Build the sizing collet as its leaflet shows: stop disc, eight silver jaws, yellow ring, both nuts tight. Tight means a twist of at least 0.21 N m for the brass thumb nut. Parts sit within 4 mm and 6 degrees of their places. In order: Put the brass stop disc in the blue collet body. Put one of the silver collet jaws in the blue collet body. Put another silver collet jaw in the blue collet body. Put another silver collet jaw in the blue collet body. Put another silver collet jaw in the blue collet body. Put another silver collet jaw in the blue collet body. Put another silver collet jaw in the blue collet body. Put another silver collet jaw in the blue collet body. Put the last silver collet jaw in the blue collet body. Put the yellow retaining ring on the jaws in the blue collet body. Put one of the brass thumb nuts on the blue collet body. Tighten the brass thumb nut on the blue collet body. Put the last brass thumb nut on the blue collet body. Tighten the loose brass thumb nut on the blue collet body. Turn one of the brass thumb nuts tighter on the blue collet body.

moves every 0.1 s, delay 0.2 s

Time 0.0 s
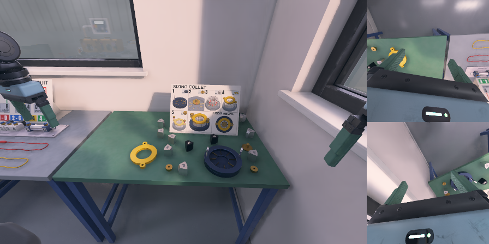C532 R580554287500600500405500533110e624529231 L385565345500600500405500532110e366517270 E518533

hold
B502501502
B507505508
B514511516
B521517523
B527521530
B532526537
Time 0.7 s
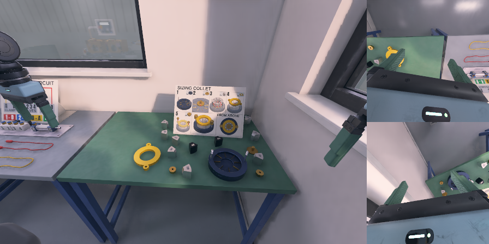C532 R580554287500600500405500532110e625529230 L385564345500600500405500532110e367517271 E518533

B537530543
B541533547
B544536551
B546538554
B547539555
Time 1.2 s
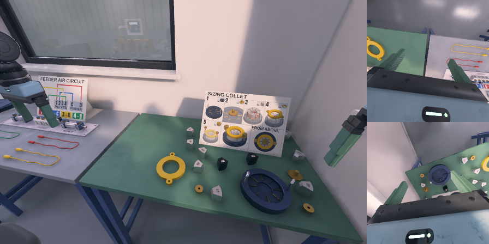C532 R580554287500600500405500532110e624529232 L385565345500600500405500532110e366517270 E518533

B547539555
B546539554
B545537553
B543535550
B538532545
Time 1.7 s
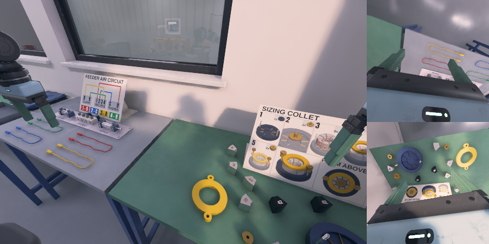C532 R580554287500600500405500532110e624529231 L385565345500600500405500532110e366517270 E518533

B534528540
B529523534
B524518527
B518514520
B511509512
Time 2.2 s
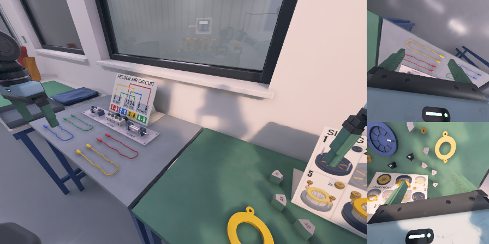C532 R580554287500600500405500533110e625529231 L385565345500600500405500532110e367517270 E518533

hold
hold
hold
hold
hold
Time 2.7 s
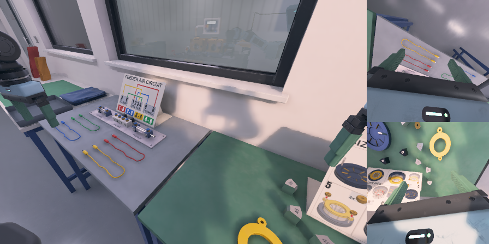C532 R580554287500600500405500533110e624529232 L385565345500600500405500532110e366517271 E518533

hold
hold
hold
hold
hold
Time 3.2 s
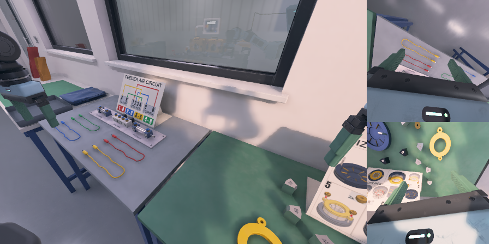C532 R580554287500600500405500533110e624529232 L385565345500600500405500532110e366517270 E518533

E497500
E482501
E454504
E420507
E390509
E367511
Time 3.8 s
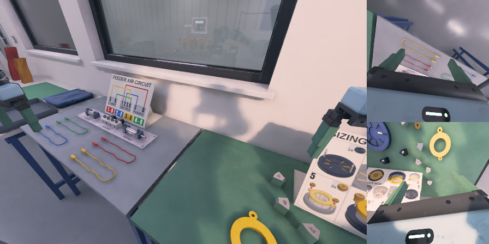C533 R569553299500600500402500517110e622529251 L368564326500600500402500517110e361517250 E509534

E357512
E359512
E374510
E400508
E436505
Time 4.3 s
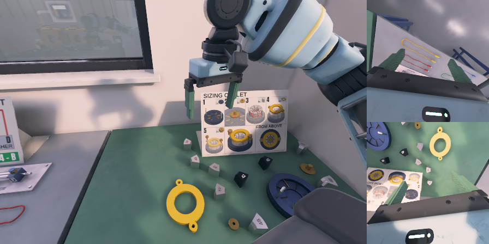C536 R502552328500600500415500448110e573527328 L333563215500600500415500448110e379515153 E468537

hold
hold
hold
hold
hold
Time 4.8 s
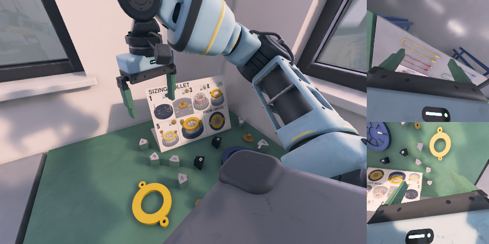C537 R479552327500600500428500430110e548527342 L339562179500600500429500430110e397515129 E455538

hold
R509505505500503500460e511500500
R519511511500506500460e526498499
R531516516500509500460e541500498
R541520520500512500460e548505496
R546522522500513500465
R547524523500513500500
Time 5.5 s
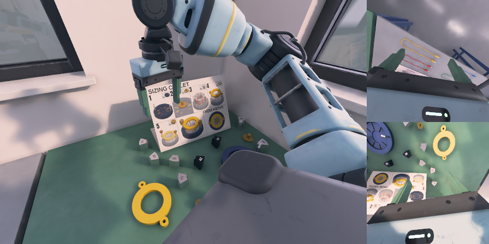C537 R486556331500600500423500436079e558526341 L339562179500600500429500430110e398515129 E455538

R545522524500513500500
R544522524500514500500
R543523524500513500500
R543526524500513500500
R543527524500514499500
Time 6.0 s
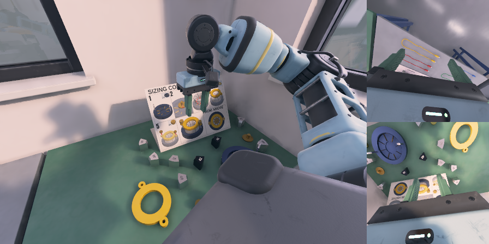C537 R513569344499600500409499460044e589539335 L339562179500600500429500430110e397515129 E455538

R544526524500514499500
R544526525500513500500
R543526526500513500500
R543525525500513500500
R543523525501513500500
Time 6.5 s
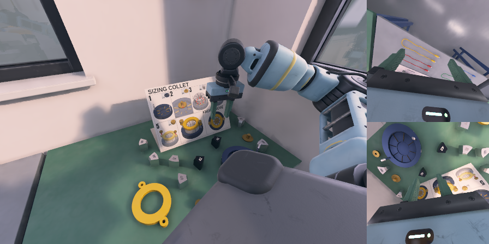C537 R535582356500600499402499481044e603546326 L339562179500600500429500430110e397515129 E455538

R545524525501514499500
R546525525500514499500
R546525525500513500500e512506487
R545525525501513500500e509506490
R542525524501514500500e506504493
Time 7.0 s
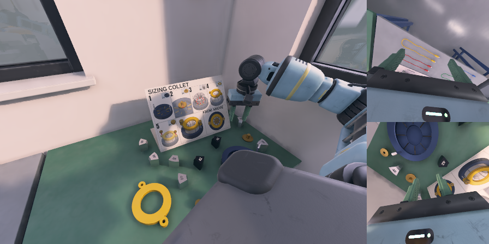C537 R561597371500600499400500509044e614550314 L339562179500600500429500430110e397515129 E455538

R540527523501514500500e503501497
R530536518500510500500e500501501
R518542513500505500500e496501504 Le500500499
R507538507e495500505
R501528502e496500504
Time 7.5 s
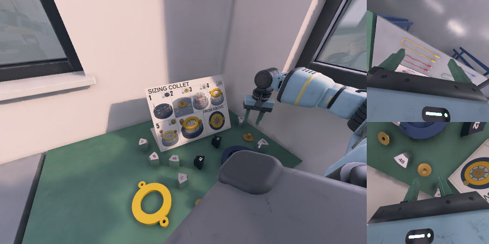C537 R582613382499600499405500530044e615551313 L339562179500600500429500430110e398514129 E455538

R500516499e498501501
hold
hold
hold
hold
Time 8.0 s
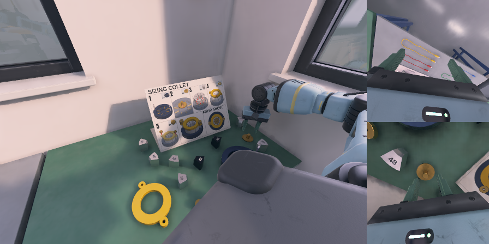C537 R583624383499600500405500531044e614552315 L339562179500600500429500430110e397515129 E455538

R503510498
R506519496
R505523497
R502521499
R500513500
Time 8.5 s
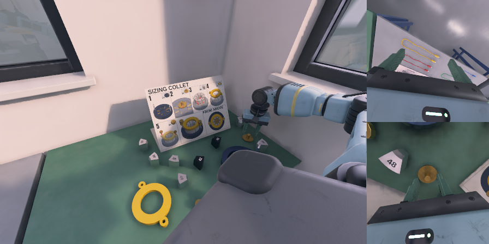C537 R584630382500600500405500531044e614552315 L339562179500600500429500430110e397515129 E455538

R500505500
hold
hold
hold
R500499501500500499460
R500499500500500499460
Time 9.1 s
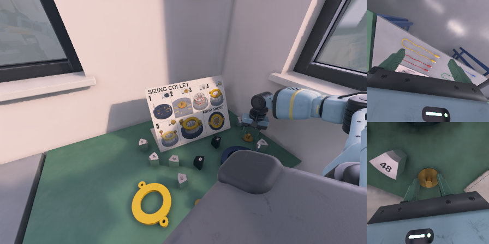C537 R584634382499600500405500531044e613552315 L339562179500600500429500430110e397515129 E455538

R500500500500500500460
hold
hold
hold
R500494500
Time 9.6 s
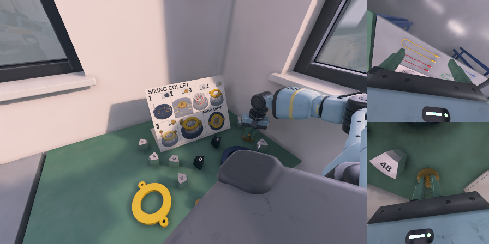C537 R585634382500600500405500531015e613552316 L339562179500600500429500430110e397515129 E455538

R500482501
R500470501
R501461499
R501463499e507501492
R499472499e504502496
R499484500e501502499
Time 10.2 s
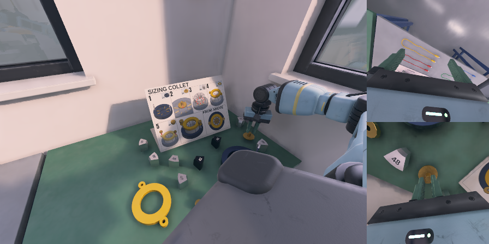C537 R585622382500600500405500531017e615551313 L339562179500600500429500430110e397515129 E455538

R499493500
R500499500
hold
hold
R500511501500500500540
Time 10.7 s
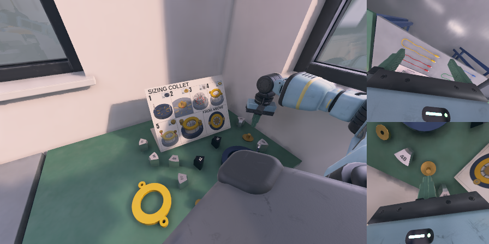C537 R585614382500600500405500531000e616552312 L339562179500600500429500430110e397515129 E455538

R500522501500501500540
R499524501500501500540
R499519501500500500529
R500510501
R500503500
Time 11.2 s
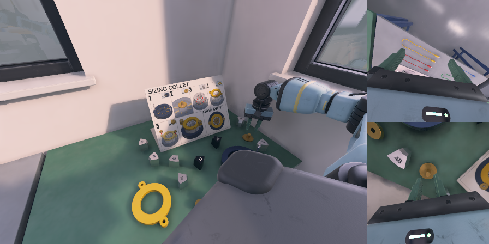C537 R584622382500600500405500531043e615551313 L339562179500600500429500430110e397515129 E455538

hold
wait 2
R500510501
R500520501
R500524501
R500521500501500500500
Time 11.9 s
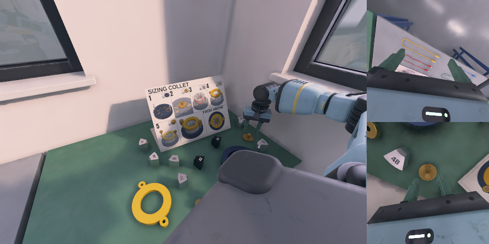C537 R584626383500600500405500531044e614551315 L339562179500600500429500430110e397515129 E455538

R499512500
hold
R500500500
hold
hold
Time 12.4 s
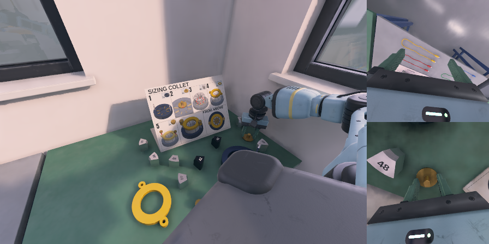C537 R584633383500600500405500531044e613551316 L339562179500600500429500430110e397515129 E455538

R500500500500500500460
R500500500500500500460
R500500500500500500460
R500500500500500500470
hold
hold
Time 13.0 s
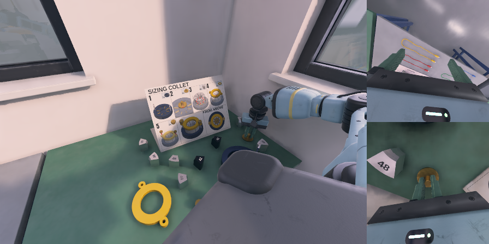C537 R584633383500600500405500531015e613551316 L339562179500600500429500430110e397515129 E455538

R499493500
R499481500
R499469500
R500461499e507501492
R502462499e506501494
